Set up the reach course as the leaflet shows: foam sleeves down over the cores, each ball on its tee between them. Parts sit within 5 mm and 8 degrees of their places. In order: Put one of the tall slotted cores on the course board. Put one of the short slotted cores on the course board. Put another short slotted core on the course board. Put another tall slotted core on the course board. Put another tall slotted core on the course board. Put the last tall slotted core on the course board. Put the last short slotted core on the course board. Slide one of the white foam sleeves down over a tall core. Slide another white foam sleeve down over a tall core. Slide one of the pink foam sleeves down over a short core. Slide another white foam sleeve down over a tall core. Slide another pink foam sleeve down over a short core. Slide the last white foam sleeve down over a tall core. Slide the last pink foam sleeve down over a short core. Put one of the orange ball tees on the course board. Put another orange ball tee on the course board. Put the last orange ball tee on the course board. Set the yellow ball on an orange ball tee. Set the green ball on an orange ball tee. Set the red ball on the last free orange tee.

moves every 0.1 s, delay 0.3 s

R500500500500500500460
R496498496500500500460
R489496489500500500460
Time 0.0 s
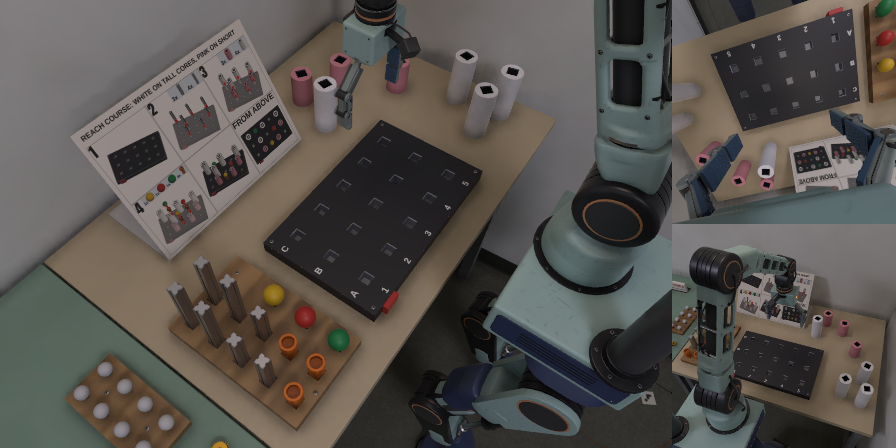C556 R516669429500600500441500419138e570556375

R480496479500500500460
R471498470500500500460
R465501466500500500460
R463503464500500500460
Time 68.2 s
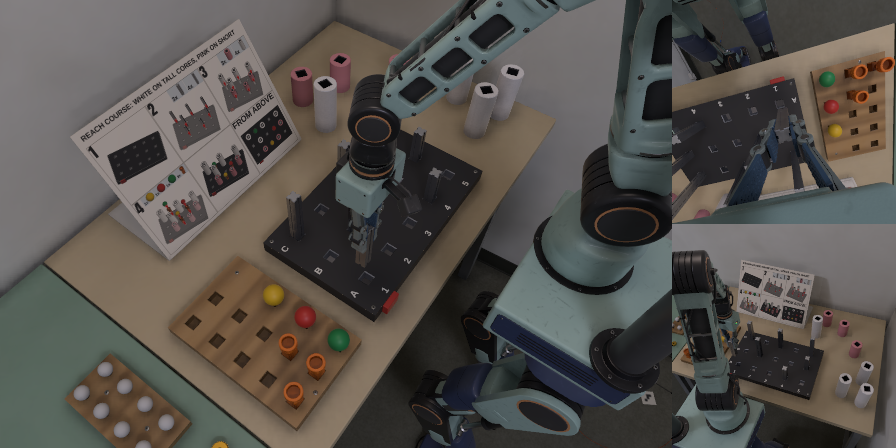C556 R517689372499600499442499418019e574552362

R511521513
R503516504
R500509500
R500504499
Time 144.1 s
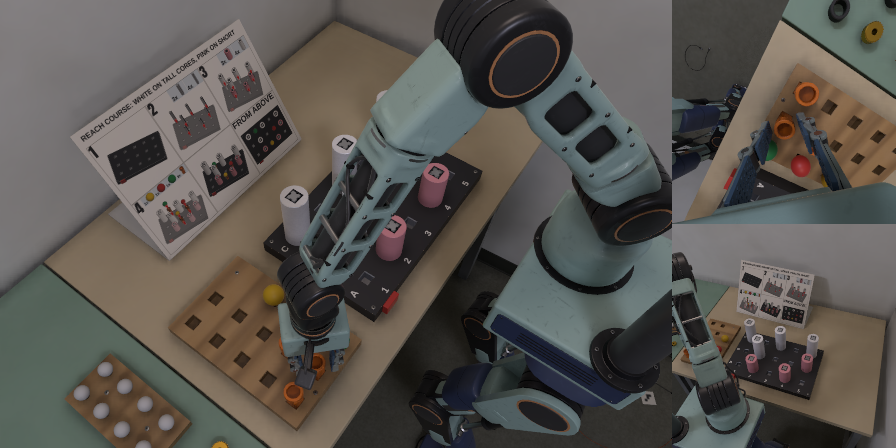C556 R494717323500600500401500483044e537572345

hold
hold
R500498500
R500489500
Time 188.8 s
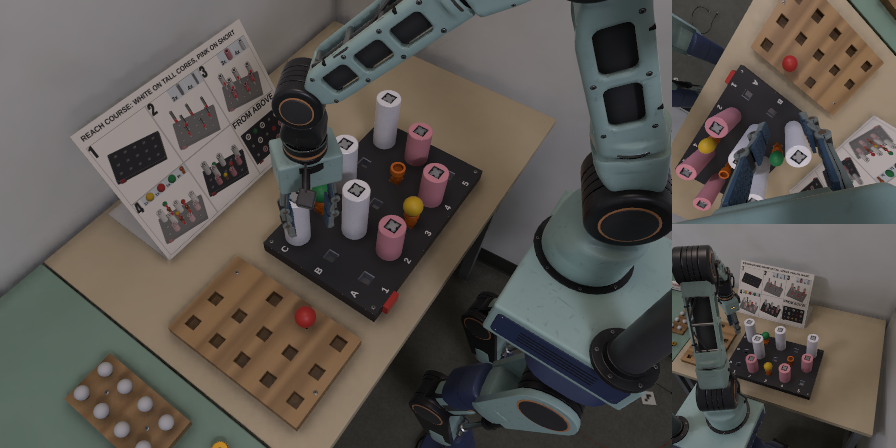C556 R490688369500600500406500467054e555559361

R497532465500495501500e478514492
R497530475499496501500e480514492
R499525486
R499517497
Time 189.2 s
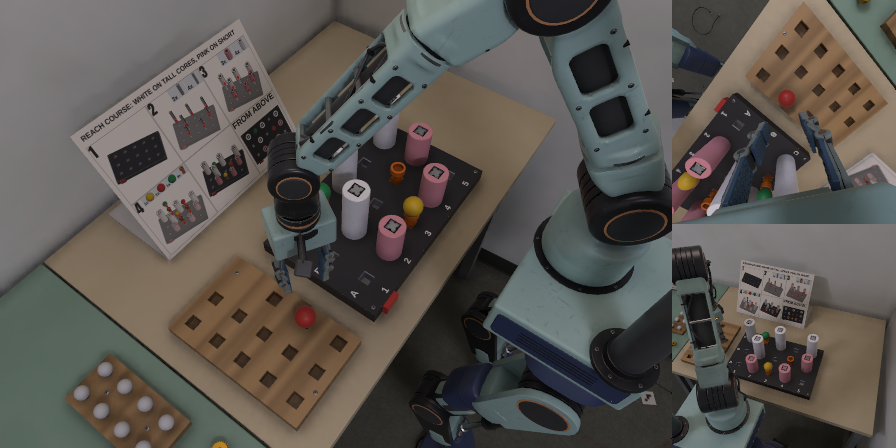C556 R488701351500600500408500460054e545565357

R500509501
R500504501
R500501500
hold
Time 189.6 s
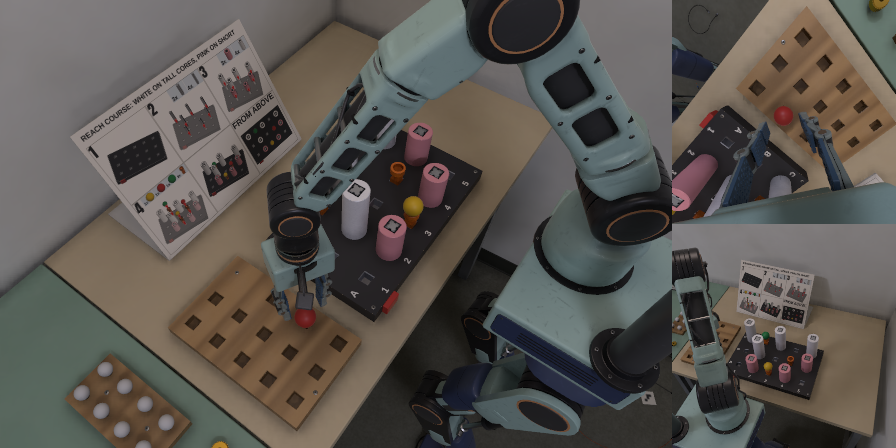C556 R488710348500600500409500459054e540569355

hold
R501505500
R501512500500499500500
R501518500
R500521500
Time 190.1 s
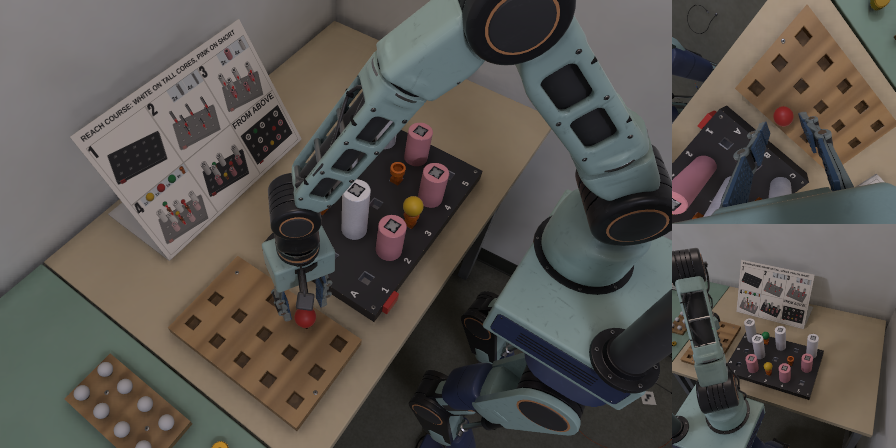C556 R488710348499600499409499459054e539569355

R500519500
R500514500
R500507500
hold
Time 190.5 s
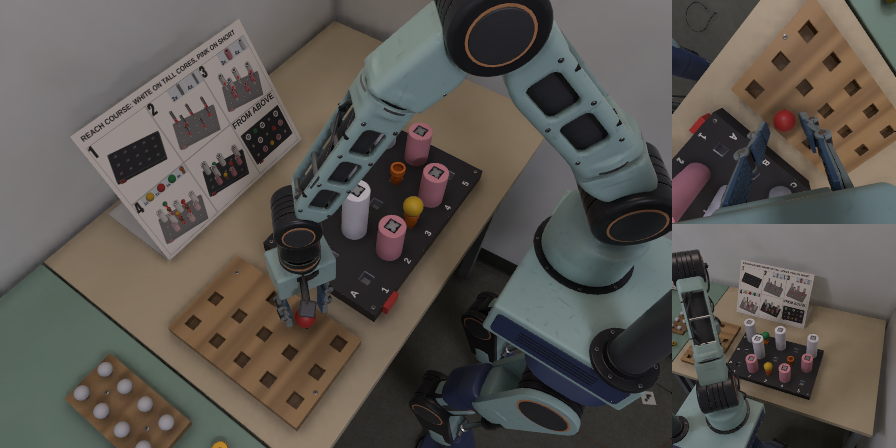C556 R488718348500600499409500458054e534574355

hold
R500499500500500500460
R500500500500500500460
R500500500500500500460
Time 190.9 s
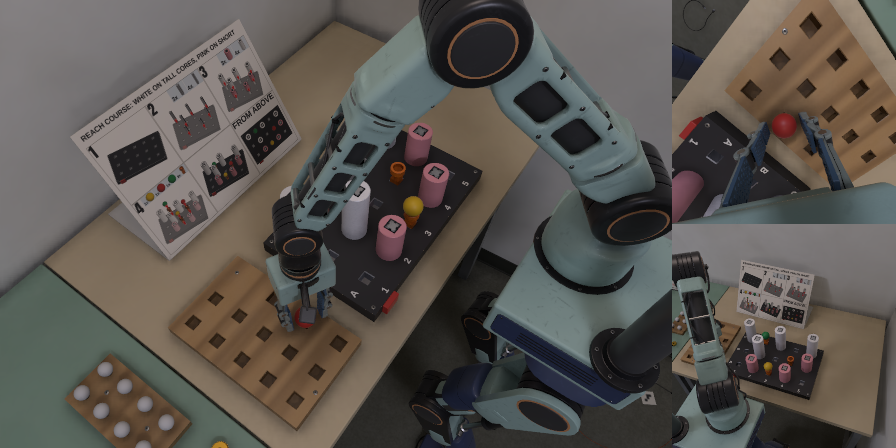C556 R488721348500600499409499458054e533575355

R500500500500500500460
hold
hold
R500498501
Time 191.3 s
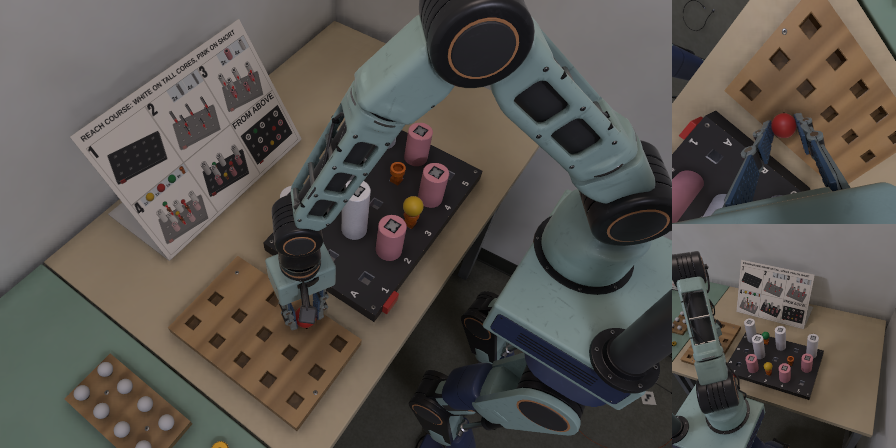C556 R488721348499600499409499458038e533575355

R500489501
R501478501
R503465504
R506456510
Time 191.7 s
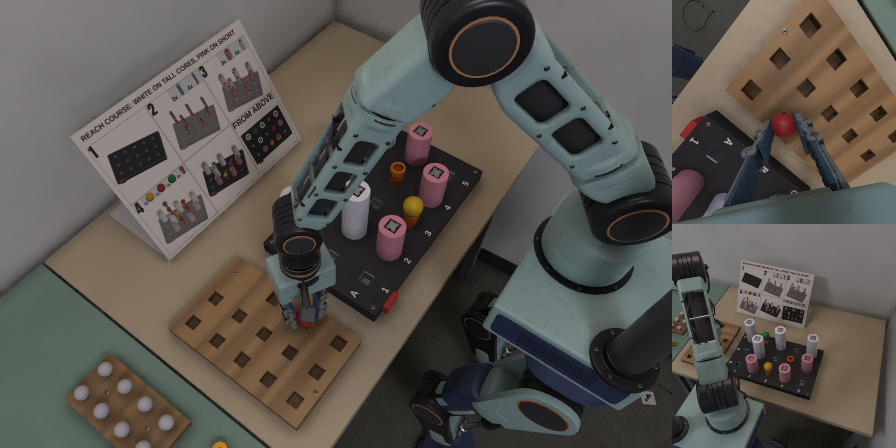C556 R488719348499600499409499458038e534574355

R510454517
R514458524
R517464530
R520468536
